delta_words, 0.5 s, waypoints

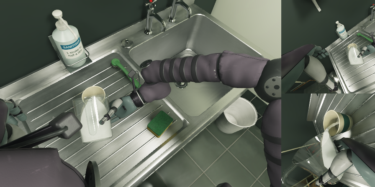R -133 587 241, -66 -18 -73, -55 78 30, 106, tips 14 -18 139, 21 104 141, 3 103 141, -13 102 136, -27 104 121. L -174 321 84, 0 100 0, 62 0 -79, 114, tips 15 24 137, 21 -109 141, 4 -109 141, -13 -110 136, -28 -111 118. Camera 1615, 3 86 52, 100 -3 0

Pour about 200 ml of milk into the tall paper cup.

R up 4 tipnear 1 close 15t500517504i500487502m500491500r501494500l500500500 L right 0 tipaway 0
